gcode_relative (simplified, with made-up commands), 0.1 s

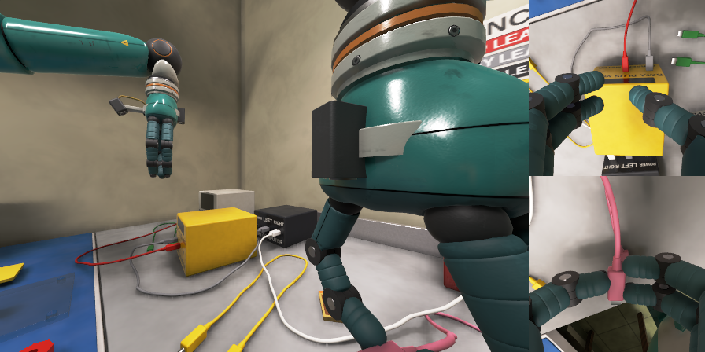R 284 53 84, 0 0 -100, -54 -84 0, 8, tips 0 -13 129, 12 12 130, -12 11 130. L 336 427 199, -5 -7 -100, 46 88 -9, 20, tips 0 19 145, 12 -18 146, -12 -18 146. Base. Head 36 0. Camera 172 53 187, 81 59 0, 59 -81 0

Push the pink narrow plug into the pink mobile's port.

T1 G91 G1 X-1.4 Y-5.6 Z3.9 A0.0 B0.1 C-4.0 S0.0
T2 G91 G1 X0.0 Y0.0 Z0.0 A0.0 B0.0 C0.0 S19.9
